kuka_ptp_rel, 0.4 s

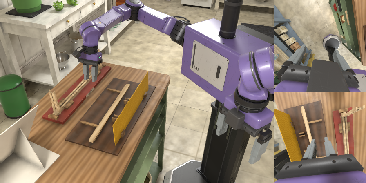R joints 121 69 63 104 75 92 -33, 522 -326 210, 18 14 -97, 61 -79 0, 30. L joints 157 68 53 95 51 152 141, 423 407 403, 0 0 -100, 0 -100 0, 94. Torso joints 816. Base. Camera 854 673 899, -40 -69 -60, -86 51 -2

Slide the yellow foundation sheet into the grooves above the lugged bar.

R: PTP_REL {A1 1.11, A2 -0.89, A3 -1.18, A4 14.63, A5 -2.99, A6 3.70, A7 13.04}
